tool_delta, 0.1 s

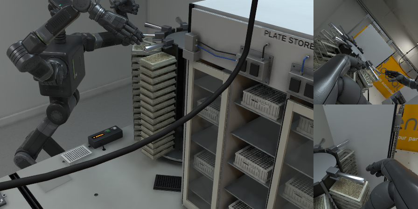R -98 457 1402, 52 76 39, 69 -11 -72, 96, tips 15 -12 123, 21 106 124, 4 106 125, -13 107 122, -28 104 102. L -168 457 1860, -25 -2 -97, -97 10 24, 96, tips 15 12 123, 21 -106 124, 4 -106 125, -13 -107 122, -28 -104 102. Camera 1069, 0 48 88, 100 0 0

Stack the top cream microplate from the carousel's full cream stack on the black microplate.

R508522518501480504500t500500500 L500500500
